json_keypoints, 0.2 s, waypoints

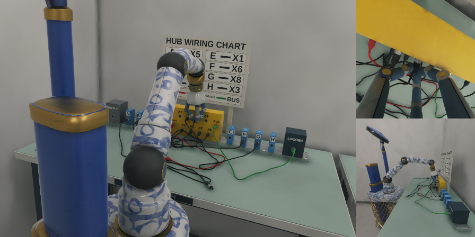R 661 187 128, 23 4 -97, 14 -99 -1, 6, tips 0 -13 147, 4 9 144, -6 7 144. Base. Camera -489 -432 545, 81 50 -31, 54 -84 6
{"arm": {"points": [633.4, 182.0, 244.5, 658.9, 199.5, 127.8, 662.5, 174.1, 127.6], "thumb": [0.0, -13.5, 146.8], "index": [4.1, 9.2, 144.4], "middle": [-6.1, 6.7, 144.0]}, "base": [0.0, 0.0, 0.000]}

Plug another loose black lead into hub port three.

{"arm": {"points": [638.9, 181.8, 244.6, 665.2, 206.2, 128.4, 670.5, 167.2, 128.1], "thumb": [0.0, 12.6, 130.3], "index": [-18.3, -10.2, 122.7], "middle": [16.9, -9.6, 123.8]}, "base": [0.2, 0.1, -0.001]}
